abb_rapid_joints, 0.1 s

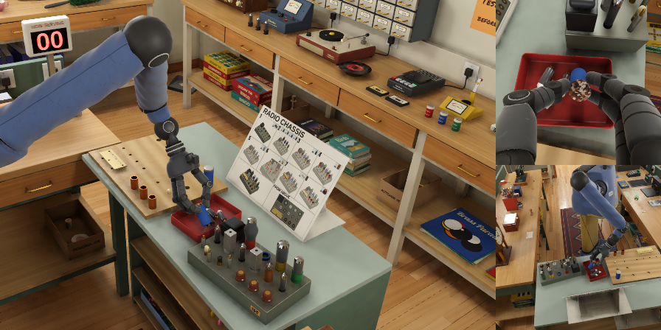R joints -18 128 -16 118 -77 5 -20, 385 -786 73, -39 -47 -79, -76 65 0, 22, tips 0 -23 176, 15 20 178, -15 23 178. Torso joints 606. Base. Camera -1025 -982 1127, 85 3 -53, 8 -99 6
MoveAbsJ [-18.2,128.5,-16.3,118.3,-76.7,4.8,-19.8], vmax, fine, tool0;
g_MoveTo 22.4;
Set_thumb [0.0,-23.3,176.1];
Set_index [15.2,20.1,177.8];
Set_middle [-15.2,23.1,177.7];
Set_torso [605.6];
Set_base [0.0,0.0,0.0];

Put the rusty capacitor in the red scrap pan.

MoveAbsJ [-18.2,128.5,-16.3,118.3,-76.8,4.8,-19.8], vmax, fine, tool0;
g_MoveTo 7.3;
Set_thumb [0.0,-7.7,170.5];
Set_index [15.2,7.7,173.4];
Set_middle [-15.2,10.5,173.7];
Set_base [-0.1,0.0,0.0];
